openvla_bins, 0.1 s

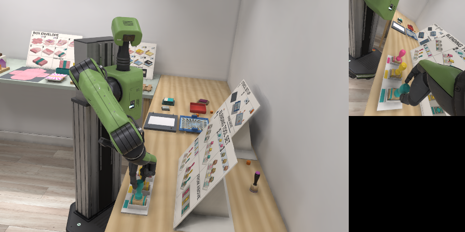R -112 211 956, -10 93 35, 48 -26 84, 20, tips 15 22 124, 17 70 125, 7 44 72, -10 41 64. Base. Camera 675, 10 -92 -39

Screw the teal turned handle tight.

128 128 128 128 128 128 32 125 131 128 131 125 128 128 128 128 128 128 128 128 128 128
